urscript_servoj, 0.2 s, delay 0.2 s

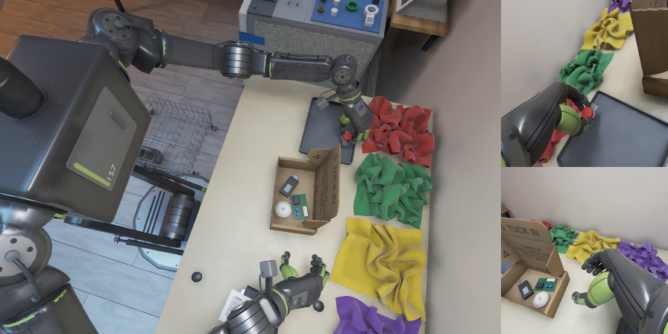R joints 40 46 -42 106 60 -54 53, 529 -131 953, -2 61 -79, 100 3 -1, 51, tips 16 14 125, 21 79 125, 4 80 125, -12 80 122, -27 82 110. L joints 51 28 -27 57 59 -67 -34, 646 274 875, 1 -1 -100, -81 58 -1, 19, tips 15 -31 124, 24 -64 125, 6 -65 125, -10 -43 56, -22 -41 51. Torso joints 443. Base. Camera 423 -176 1615, -8 36 -93, 98 18 -1
servoj([0.6993, 0.8081, -0.7250, 1.8418, 1.0510, -0.9432, 0.9215]) # right
rq_move(120) # right
set_thumb([0.016, 0.014, 0.125]) # right
set_index([0.021, 0.079, 0.125]) # right
set_middle([0.004, 0.080, 0.125]) # right
set_ring([-0.012, 0.080, 0.122]) # right
set_little([-0.027, 0.082, 0.110]) # right
servoj([0.8957, 0.4843, -0.4686, 0.9870, 1.0218, -1.1770, -0.5880]) # left
rq_move(205) # left
set_thumb([0.015, -0.031, 0.124]) # left
set_index([0.024, -0.064, 0.125]) # left
set_middle([0.006, -0.065, 0.125]) # left
set_ring([-0.010, -0.043, 0.056]) # left
set_little([-0.022, -0.041, 0.051]) # left
set_torso([0.443])
set_base([0.000, 0.000, 0.0000])

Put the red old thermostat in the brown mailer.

servoj([0.6988, 0.8088, -0.7247, 1.8431, 1.0507, -0.9431, 0.9221]) # right
set_index([0.021, 0.080, 0.125]) # right
set_middle([0.004, 0.079, 0.125]) # right
set_ring([-0.012, 0.081, 0.122]) # right
servoj([0.6938, 0.6313, -0.4233, 1.4856, 1.0106, -1.2926, -0.3232]) # left
rq_move(245) # left
set_thumb([0.016, -0.046, 0.119]) # left
set_index([0.023, -0.057, 0.123]) # left
set_middle([0.006, -0.058, 0.122]) # left
set_little([-0.021, -0.041, 0.051]) # left
set_base([0.000, 0.000, 0.0001])
